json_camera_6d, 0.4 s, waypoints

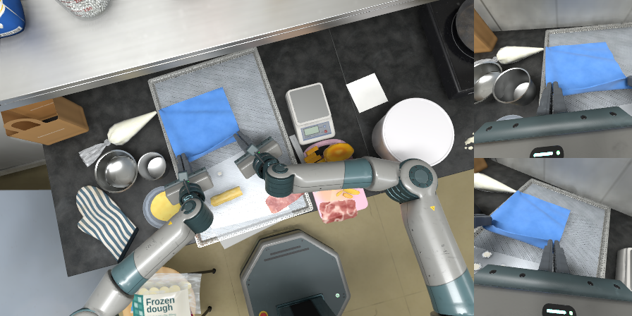R 7 -70 927, -39 -49 78, 82 -57 5, 4. L -177 2 921, -28 -55 78, 91 -42 3, 4. Camera 965, -1 -11 -99
{"right": {"position": [0.007, -0.070, 0.927], "rotation": [-0.420, -0.655, -0.628, 0.818, -0.574, 0.051], "gripper": 0.004}, "left": {"position": [-0.177, 0.002, 0.921], "rotation": [-0.309, -0.720, -0.621, 0.907, -0.419, 0.034], "gripper": 0.004}}

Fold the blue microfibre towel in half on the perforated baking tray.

{"right": {"position": [0.013, -0.053, 0.945], "rotation": [-0.419, -0.658, -0.626, 0.819, -0.571, 0.052], "gripper": 0.004}, "left": {"position": [-0.171, 0.020, 0.940], "rotation": [-0.312, -0.721, -0.619, 0.907, -0.421, 0.034], "gripper": 0.004}}
